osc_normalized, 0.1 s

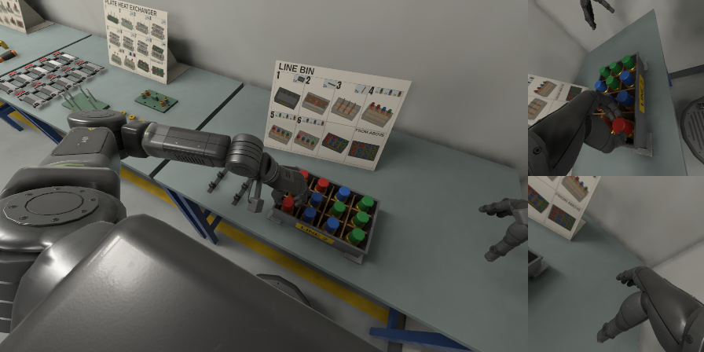R 425 -332 1025, 0 0 -100, 100 1 0, 96, tips 15 -12 123, 21 106 124, 4 106 125, -13 107 122, -28 104 102. L 326 99 946, 3 0 -100, -50 86 -2, 32, tips 15 -24 124, 24 -70 125, 6 -71 125, -10 -43 56, -22 -42 51. Base. Head 28 56. Camera 54 32 1476, 49 26 -83, 47 -88 0

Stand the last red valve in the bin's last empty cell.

[0.000, 0.000, 0.000, 0.000, 0.000, 0.000, -1.00, 0.000, 0.000, 0.000, 0.000, 0.000, 0.000, 0.000, 0.000, 0.000, 0.000, 0.000, 0.000, 0.000, 0.000, 0.000, 0.072, 0.056, 0.077, -0.005, 0.004, 0.086, 0.20, 0.000, 0.000, 0.000, 0.000, 0.000, 0.000, 0.000, 0.000, 0.000, 0.000, 0.002, 0.012, 0.003, 0.004, 0.011, 0.000, 0.000, 0.000, 0.000, 0.000]
